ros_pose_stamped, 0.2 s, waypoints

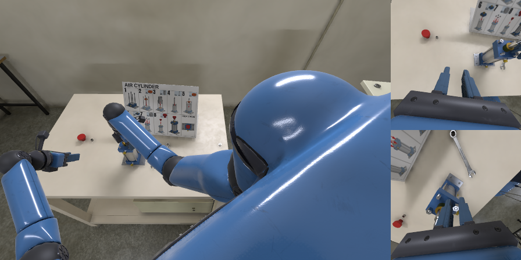R 613 -197 169, 1 0 -100, -100 6 -1, 18. L 723 10 207, 31 -48 -82, -84 -54 0, 30. Base. Head -48 52. Camera 81 -56 876, 41 -46 -79, -74 -67 0
right_pose: {position: {x: 0.6130, y: -0.1975, z: 0.1688}, orientation: {x: -0.686, y: 0.728, z: -0.004, w: 0.006}}
right_gripper: {position: 0.0182}
left_pose: {position: {x: 0.7226, y: 0.0095, z: 0.2071}, orientation: {x: 0.838, y: -0.456, z: 0.263, w: 0.144}}
left_gripper: {position: 0.0304}
base: {forward: 0.0000, left: 0.0000, turn_left: 0.000}
head: {pan: -0.839, tilt: 0.908}

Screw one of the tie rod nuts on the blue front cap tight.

right_pose: {position: {x: 0.6134, y: -0.1975, z: 0.1693}, orientation: {x: -0.685, y: 0.728, z: -0.004, w: 0.006}}
right_gripper: {position: 0.0002}
left_pose: {position: {x: 0.7226, y: 0.0093, z: 0.2071}, orientation: {x: 0.838, y: -0.456, z: 0.263, w: 0.144}}
base: {forward: -0.0003, left: 0.0001, turn_left: 0.000}
head: {pan: -0.837, tilt: 0.908}
